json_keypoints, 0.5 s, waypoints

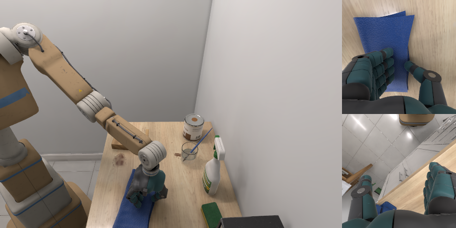R 661 -242 1107, 0 0 -100, 0 100 0, 156, tips 0 -96 181, 43 93 184, 14 93 184, -14 93 184, -43 93 184. L 643 291 942, -6 -5 -100, 86 51 -8, 30, tips 0 30 181, 43 -26 183, 14 -26 183, -14 -26 183, -43 -26 183. Camera 982 -21 1757, -48 61 -63, 75 65 6
{"right": {"points": [661.8, -241.8, 1226.9, 661.4, -330.2, 1107.0, 661.3, -153.8, 1106.7], "thumb": [0.0, -95.8, 180.6], "index": [42.7, 92.9, 183.7], "middle": [14.2, 92.9, 183.7], "ring": [-14.2, 92.9, 183.7], "little": [-42.7, 92.9, 183.7]}, "left": {"points": [650.5, 296.2, 1062.1, 664.5, 303.3, 940.6, 621.6, 277.8, 944.4], "thumb": [0.0, 29.8, 180.7], "index": [42.7, -26.1, 183.2], "middle": [14.2, -26.1, 183.2], "ring": [-14.2, -26.1, 183.2], "little": [-42.7, -26.1, 183.2]}}

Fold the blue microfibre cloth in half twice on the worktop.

{"right": {"points": [660.7, -241.5, 1227.5, 660.4, -330.1, 1107.8, 660.2, -153.7, 1107.2]}, "left": {"points": [644.7, 292.6, 1061.2, 665.4, 304.3, 939.2, 610.0, 271.3, 943.7], "thumb": [0.0, 38.5, 180.5], "index": [42.7, -32.2, 183.2], "middle": [14.2, -32.2, 183.2], "ring": [-14.2, -32.2, 183.2], "little": [-42.7, -32.2, 183.2]}}
